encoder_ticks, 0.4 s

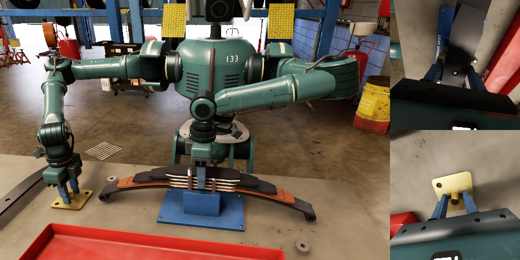R joints 92 74 -114 104 -95 69 -61, 403 -400 21, 0 0 -100, -100 -2 0, 36. L joints 101 16 -104 106 -83 77 -1, 381 3 119, 0 0 -100, 100 2 0, 59. Torso joints 407. Base. Camera 934 64 540, -88 -13 -45, -15 99 0
3099,2895,754,3228,972,2835,1353,36,3198,2225,862,3249,1107,2919,2034,59,407,0,0,2048

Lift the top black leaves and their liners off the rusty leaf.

3099,2895,755,3228,972,2835,1353,36,3197,2225,863,3247,1109,2920,2031,33,406,0,0,2048
